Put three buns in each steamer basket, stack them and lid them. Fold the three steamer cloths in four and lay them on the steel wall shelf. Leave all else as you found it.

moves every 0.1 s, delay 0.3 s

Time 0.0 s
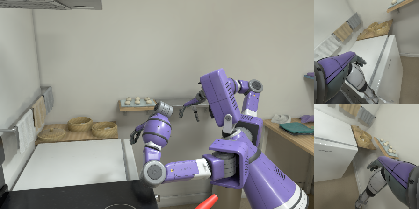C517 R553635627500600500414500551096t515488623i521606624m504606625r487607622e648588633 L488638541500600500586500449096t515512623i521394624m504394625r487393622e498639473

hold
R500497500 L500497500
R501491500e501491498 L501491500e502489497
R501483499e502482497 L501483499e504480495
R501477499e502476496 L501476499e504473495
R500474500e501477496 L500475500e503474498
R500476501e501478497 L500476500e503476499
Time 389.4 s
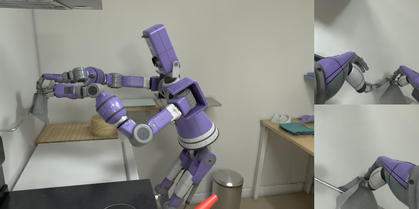C517 R348584584437576484424436492000t515539624i520551626m508551626r488546619e436584656 L380580552431543559573535559045t514483624i521423625m504423625r487422622e484620522

R511487503502501494500 L510497501
R511487502502501495500 L510496501500502498500
R511488502502500495500 L510497501501502498500
R511488502502500495500 L509497500501502498500
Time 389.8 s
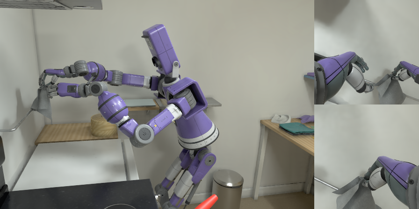C517 R352579586442581487420441491000t514539624i520551626m508551626r488546619e437580656 L384579553434544561575532557045t514483624i521423625m504423625r487422622e485619521

R511489502502501495500 L509498501501502498500
R512489502502501495500 L509497501501502498500
R512489502502501495500e503486498 L508497501501502499500
R512489502502500495500 L508497501500502499500
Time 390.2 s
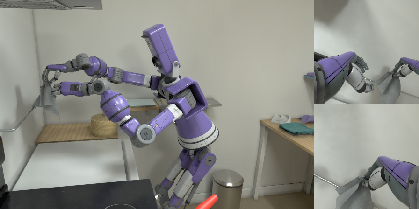C517 R357574587448585490416447490000t514539624i520551626m508551626r488546619e437575655 L388577554437545563577530556045t514483624i521423625m504423625r487422622e486619519

R510490502501500495500 L507497500500502499500
R509491502501501496500 L507497500500502499500
R506494501501501497500 L505499500501501499500
R504496500501500498500 L503500500501501499500
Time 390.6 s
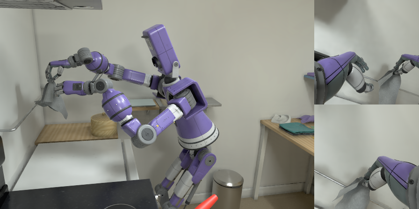C517 R362570588454588493412453489000t514539624i520551626m508551626r488546619e439570655 L391576554440545566579528554045t514483624i521423625m504423625r487422622e487618517

R502498501 L501500501
hold
hold
R500500500
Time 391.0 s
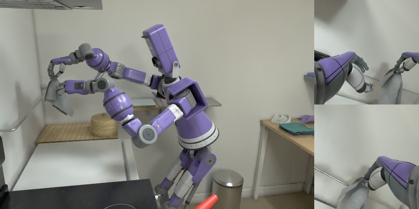C517 R365567589458590495410457489000t514539624i520551626m508551627r488546619e439568654 L394576554441545567581526553045t514483624i521423625m504423625r487422622e488618517

hold
hold
hold
hold
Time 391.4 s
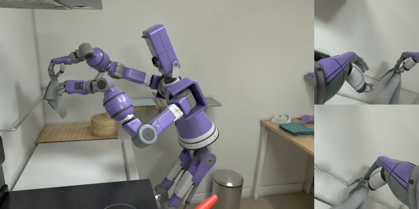C517 R365567589458591495410458489000t514539624i520551626m508551627r488546619e439568654 L394575555442545567581526552045t514483624i521423625m504423625r487422622e488618517

hold
hold
hold
hold
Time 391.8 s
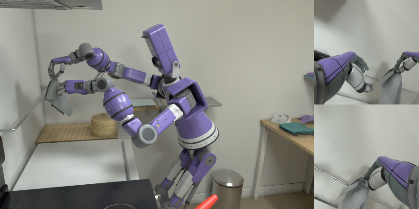C517 R365567589458591495410458489000t514539624i520551626m508551627r488546619e439568654 L394575555442545567581526552045t514483624i521423625m504423625r487422622e488618517

hold
hold
hold
hold
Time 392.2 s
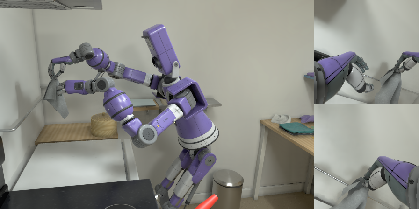C517 R365567589458591495410458489000t514539624i520551626m508551627r488546619e439568654 L394575555442545567581526552045t514483624i521423625m504423625r487422622e488618517

hold
hold
hold
hold
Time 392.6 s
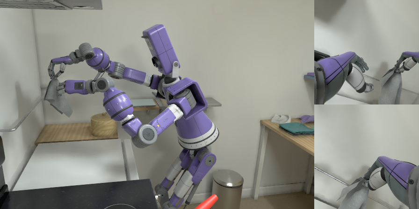C517 R365567589458591495410458489000t514539624i520551626m508551627r488546619e439568654 L394575555442545567581526552045t514483624i521423625m504423625r487422622e488618517

hold
hold
hold
hold
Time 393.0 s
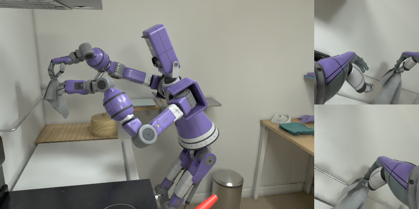C517 R365567589458591495410458489000t514539624i520551626m508551627r488546619e439568654 L394575555442545567581526552045t514483624i521423625m504423625r487422622e488618517

hold
hold
hold
hold
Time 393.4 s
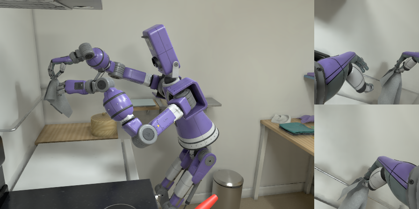C517 R365567589458591495410458489000t514539624i520551626m508551627r488546619e439568654 L394575555442545567581526552045t514483624i521423625m504423625r487422622e488618517

hold
hold
hold
hold
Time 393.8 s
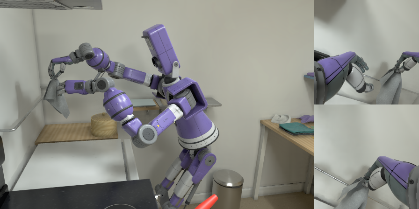C517 R365567589458591495410458489000t514539624i520551626m508551627r488546619e439568654 L394575555442545567581526552045t514483624i521423625m504423625r487422622e488618517

hold
hold
hold
hold
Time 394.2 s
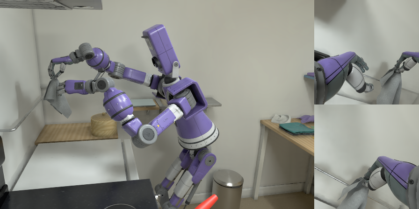C517 R365567589458591495410458489000t514539624i520551626m508551627r488546619e439568654 L394575555442545567581526552045t514483624i521423625m504423625r487422622e488618517

hold
hold
hold
hold
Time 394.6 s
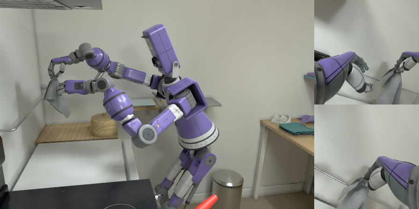C517 R365567589458591495410458489000t514539624i520551626m508551627r488546619e439568654 L394575555442545567581526552045t514483624i521423625m504423625r487422622e488618517

hold
hold
hold
hold
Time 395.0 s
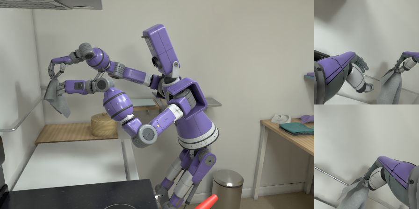C517 R365567589458591495410458489000t514539624i520551626m508551627r488546619e439568654 L394575555442545567581526552045t514483624i521423625m504423625r487422622e488618517

hold
hold
hold
hold
